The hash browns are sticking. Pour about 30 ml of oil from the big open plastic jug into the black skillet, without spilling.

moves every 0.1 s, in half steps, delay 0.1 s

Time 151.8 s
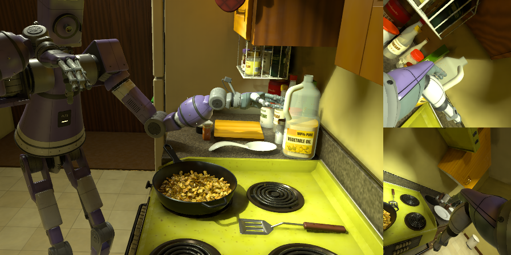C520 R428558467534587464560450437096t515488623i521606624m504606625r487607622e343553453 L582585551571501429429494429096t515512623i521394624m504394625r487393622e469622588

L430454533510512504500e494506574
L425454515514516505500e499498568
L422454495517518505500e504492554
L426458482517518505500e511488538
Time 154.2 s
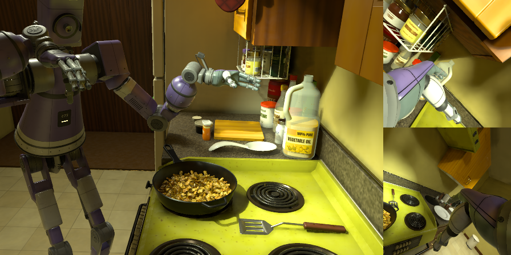C520 R428558467534587464559450437096t515488623i521606624m504606625r487607622e343553453 L554570553557518420419500442096t515512623i521394624m504394625r487393622e470621606

hold
hold
hold
hold
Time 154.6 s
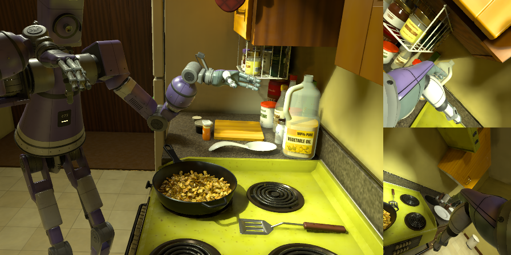C520 R428558467534587464559450437096t515488623i521606624m504606625r487607622e343553453 L554570553557518420419500442096t515512623i521394624m504394625r487393622e470621606

hold
hold
hold
hold
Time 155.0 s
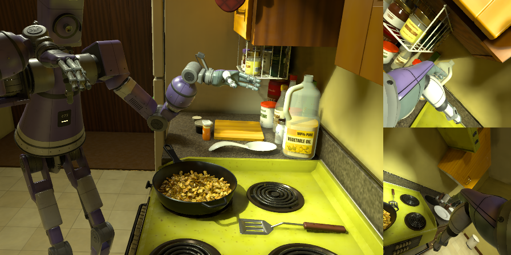C520 R428558467534587464559450437096t515488623i521606624m504606625r487607622e343553453 L554570553557518420419500442096t515512623i521394624m504394625r487393622e470621606

hold
hold
hold
hold
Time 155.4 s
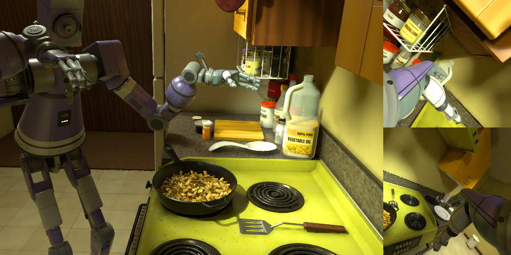C520 R428558467534587464559450437096t515488623i521606624m504606625r487607622e343553453 L554570553557518420419500442096t515512623i521394624m504394625r487393622e470621606

hold
hold
hold
hold
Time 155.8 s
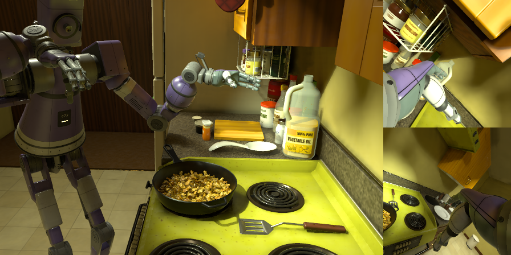C520 R428558467534587464559450437096t515488623i521606624m504606625r487607622e343553453 L554570553557518420419500442096t515512623i521394624m504394625r487393622e470621606

hold
hold
hold
hold
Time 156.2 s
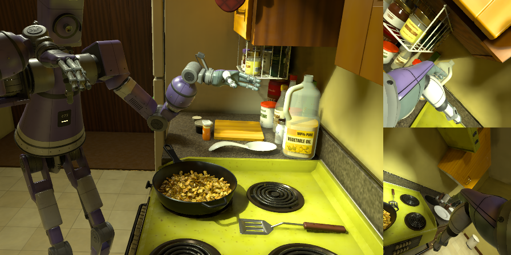C520 R428558467534587464559450437096t515488623i521606624m504606625r487607622e343553453 L554570553557518420419500442096t515512623i521394624m504394625r487393622e470621606

hold
hold
hold
hold
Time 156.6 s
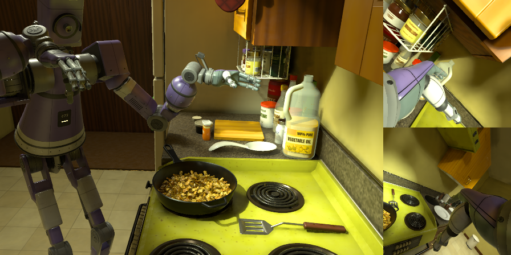C520 R428558467534587464559450437096t515488623i521606624m504606625r487607622e343553453 L554570553557518420419500442096t515512623i521394624m504394625r487393622e470621606

hold
hold
hold
hold
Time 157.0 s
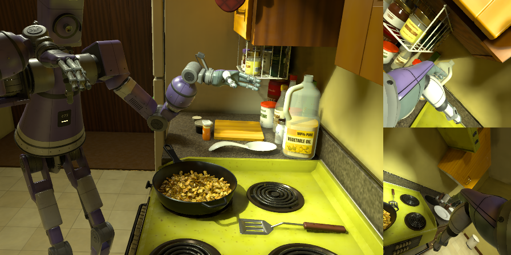C520 R428558467534587464559450437096t515488623i521606624m504606625r487607622e343553453 L554570553557518420419500442096t515512623i521394624m504394625r487393622e470621606

hold
hold
hold
hold
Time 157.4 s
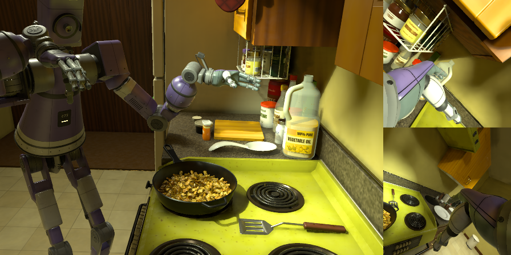C520 R428558467534587464559450437096t515488623i521606624m504606625r487607622e343553453 L554570553557518420419500442096t515512623i521394624m504394625r487393622e470621606

hold
hold
hold
hold
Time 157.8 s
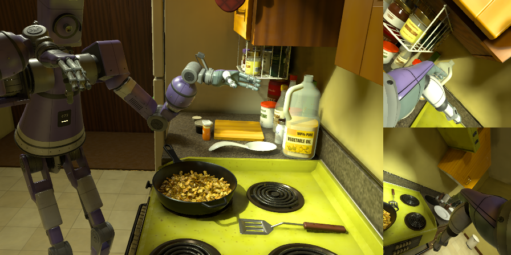C520 R428558467534587464559450437096t515488623i521606624m504606625r487607622e343553453 L554570553557518420419500442096t515512623i521394624m504394625r487393622e470621606

hold
hold
hold
hold
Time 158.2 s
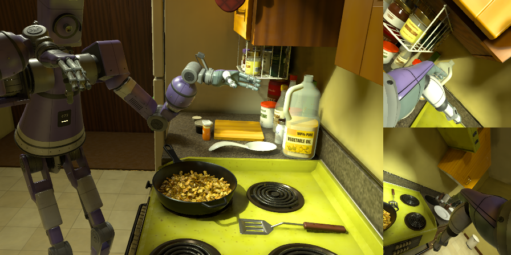C520 R428558467534587464559450437096t515488623i521606624m504606625r487607622e343553453 L554570553557518420419500442096t515512623i521394624m504394625r487393622e470621606

hold
hold
hold
hold
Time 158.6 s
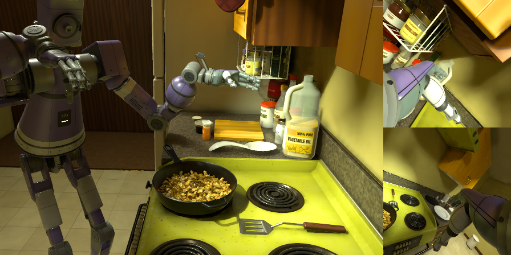C520 R428558467534587464559450437096t515488623i521606624m504606625r487607622e343553453 L554570553557518420419500442096t515512623i521394624m504394625r487393622e470621606

hold
hold
hold
hold
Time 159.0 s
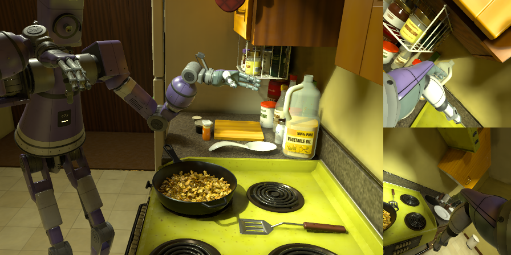C520 R428558467534587464559450437096t515488623i521606624m504606625r487607622e343553453 L554570553557518420419500442096t515512623i521394624m504394625r487393622e470621606

hold
hold
hold
hold
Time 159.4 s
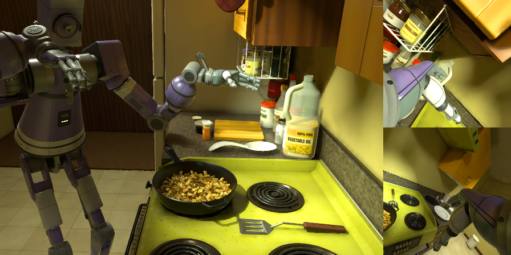C520 R428558467534587464559450437096t515488623i521606624m504606625r487607622e343553453 L554570553557518420419500442096t515512623i521394624m504394625r487393622e470621606

hold
hold
hold
hold
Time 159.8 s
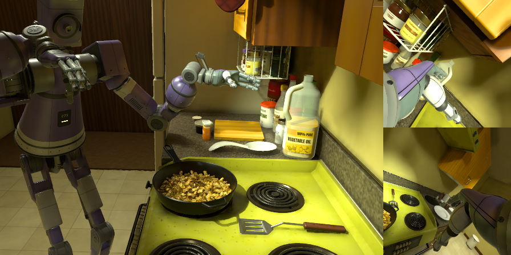C520 R428558467534587464559450437096t515488623i521606624m504606625r487607622e343553453 L554570553557518420419500442096t515512623i521394624m504394625r487393622e470621606

hold
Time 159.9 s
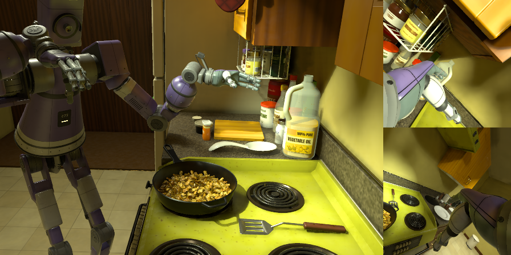C520 R428558467534587464559450437096t515488623i521606624m504606625r487607622e343553453 L554570553557518420419500442096t515512623i521394624m504394625r487393622e470621606

hold
hold
hold
hold
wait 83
done
